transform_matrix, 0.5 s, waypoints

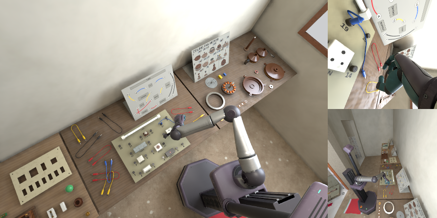R 531 186 81, 0 -65 -76, 100 -1 0, 11, tips 17 28 106, 17 66 108, 6 43 74, -10 41 66, -22 40 59. Base. Camera 186 567 1323, 36 -20 -91, -30 -95 9
matrix: 0.004 1.000 -0.004 0.531 0.762 -0.005 -0.647 0.186 -0.647 0.000 -0.762 0.081; gripper: 0.011; thumb: 0.017 0.028 0.106; index: 0.017 0.066 0.108; middle: 0.006 0.043 0.074; ring: -0.010 0.041 0.066; little: -0.022 0.040 0.059
base: 0.000 0.000 0.000

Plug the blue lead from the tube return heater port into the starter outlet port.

matrix: 0.202 0.961 -0.191 0.522 0.703 -0.278 -0.655 0.170 -0.682 -0.002 -0.731 0.038; gripper: 0.012; index: 0.018 0.066 0.107; middle: 0.006 0.044 0.074; little: -0.022 0.039 0.058
